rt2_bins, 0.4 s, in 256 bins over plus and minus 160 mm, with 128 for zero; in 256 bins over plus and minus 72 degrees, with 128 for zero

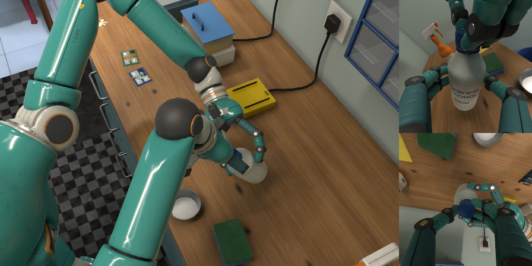R 465 300 204, 31 38 -87, -86 49 -9, 20, tips 0 -18 144, 12 18 146, -12 20 146. L 487 333 143, 64 -67 -37, -75 -44 -49, 51, tips 0 35 145, 12 -33 146, -12 -32 146. Camera 542 -120 891, -19 54 -82, 94 33 0

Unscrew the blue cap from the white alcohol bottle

0 128 128 128 126 125 133 245 128 128 128 128 128 128 128 128 128 128 128 128 128 128 128 183 128 128 128 128 128 128 128 128 128
